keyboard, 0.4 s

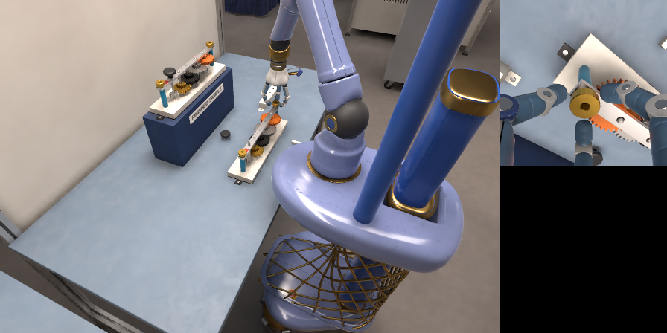R 103 696 1056, 0 100 0, -27 0 -96, 38, tips 0 -27 146, 24 13 146, -24 14 146. Base. Camera 822, 0 71 70, 100 0 0

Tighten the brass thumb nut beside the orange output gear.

> e5 x9 thumb 0 5 0 index -4 -1 0 middle 4 -2 0
